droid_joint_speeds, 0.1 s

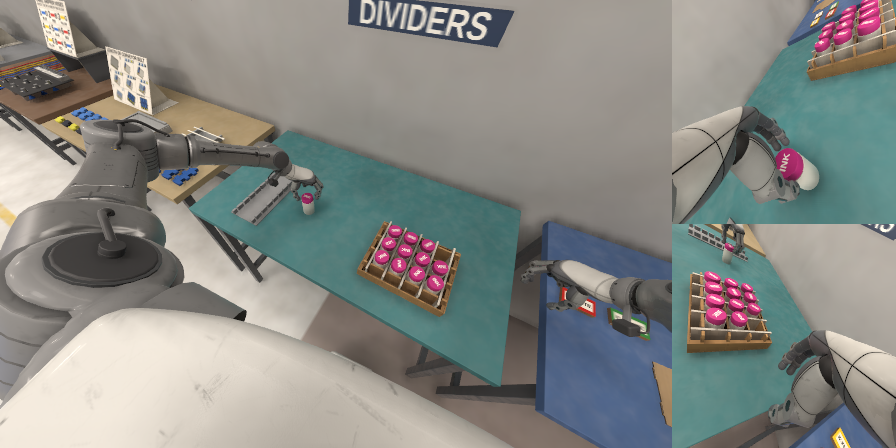R joints 78 88 -125 112 -20 0 102, 516 -362 173, 0 0 -100, 77 63 0, 55, tips 13 15 134, 26 86 136, 7 87 135, -11 43 71. L joints 49 69 -74 91 101 -30 -33, 633 382 89, 0 0 -100, -63 78 0, 55, tips 13 -15 134, 25 -86 135, 7 -87 135, -11 -43 71. Torso joints 905. Base. Camera 123 30 734, 54 24 -81, 41 -91 0

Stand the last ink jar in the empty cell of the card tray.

[0.00, 0.00, 0.00, 0.00, 0.00, 0.00, 0.00, 0.47, 0.000, 0.000, 0.000, 0.000, 0.000, 0.000, 0.000, 0.000, 0.000, 0.000, 0.000, 0.000, 0.00, -0.02, 0.00, -0.02, 0.00, 0.00, 0.00, 0.57, 0.005, -0.031, 0.000, 0.000, 0.036, 0.000, 0.000, 0.032, 0.000, 0.000, 0.000, 0.000, 0.000, 0.000, 0.000, 0.00]
